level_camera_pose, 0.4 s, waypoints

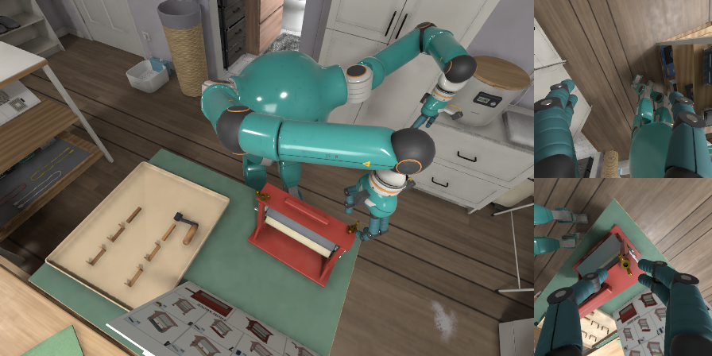R 232 518 262, 0 100 -1, 37 0 -93, 42, tips 0 -30 146, 12 29 147, -12 29 146. L 553 600 655, 0 100 0, -76 0 -65, 126, tips 0 75 145, 12 -74 147, -12 -74 147. Base. Camera 782, 4 81 58, 100 -5 0
R558629315500600499537500407042t500500500i500500500m500500500 L638650414500600500424500435126t500500500i500500500m500500500 B500500500

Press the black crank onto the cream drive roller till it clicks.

R555619316500600499548500412042
